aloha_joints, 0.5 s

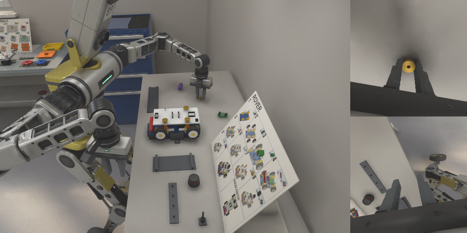R joints 143 81 -123 119 -74 104 119, 329 -360 184, 0 -1 -100, -99 -14 0, 32. L joints 85 70 -93 100 87 -83 -66, 425 368 18, 0 0 -100, 99 -12 0, 23. Torso joints 371. Base. Camera 665 -789 753, -26 76 -59, 95 30 -3
[1.483, 1.224, -1.620, 1.750, 1.520, -1.447, -1.159, 0.21, 2.503, 1.414, -2.148, 2.076, -1.292, 1.811, 2.086, 0.30, 0.371, 0.000, 0.000, 0.000]

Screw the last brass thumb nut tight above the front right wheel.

[1.529, 1.228, -1.577, 1.804, 1.550, -1.529, -0.977, 0.00, 2.503, 1.413, -2.148, 2.076, -1.291, 1.811, 2.086, 0.30, 0.371, 0.000, 0.000, 0.000]
